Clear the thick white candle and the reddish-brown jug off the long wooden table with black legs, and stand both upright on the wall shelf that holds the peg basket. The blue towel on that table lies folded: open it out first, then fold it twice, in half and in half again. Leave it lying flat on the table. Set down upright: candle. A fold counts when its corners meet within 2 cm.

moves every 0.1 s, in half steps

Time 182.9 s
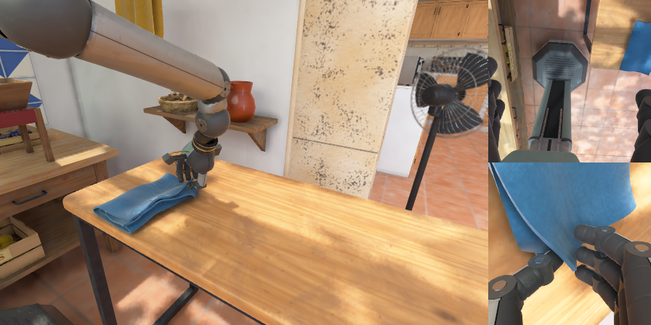C523 R464584416467585541447447566007t500487644i523512646m500512646r477510647e441490338 L374460462500600499585499448126t500576645i523426647m500426647r477426647e297393442

Rt500504498i500498499m500498499r500497499
Rt500509496i500496498m500495498r500495498
Rt500512495i500493498m500493498r500493497
Rr500495498
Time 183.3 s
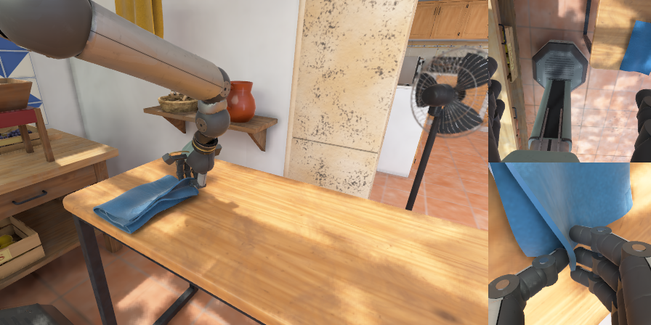C523 R464584416467585541447447566001t500492642i523508645m500511646r477506645e441490338 L374460462500600499585499448126t500576645i523426647m500426647r477426647e297393442

R498498499t500507497
hold
Rt500507497m500494498r500499500
hold
hold
Rr500499500
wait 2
R498498499i500498500m500493498
hold
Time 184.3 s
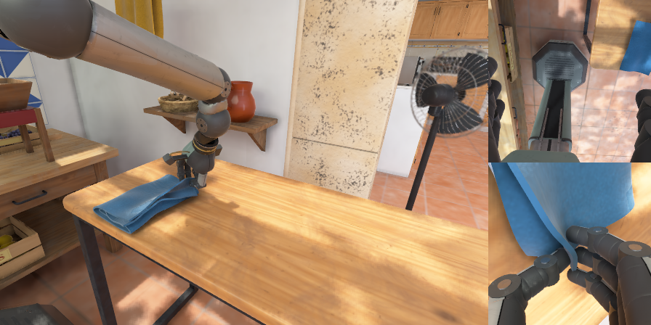C523 R465584416466585541447447566001t500493642i523506645m500511646r477503644e441490338 L374460462500600499585499448126t500576645i523426647m500426647r477426647e297393442

hold
R501498494508498507500t500507497r500499500
R504500489517496514500
R505502487522496517500
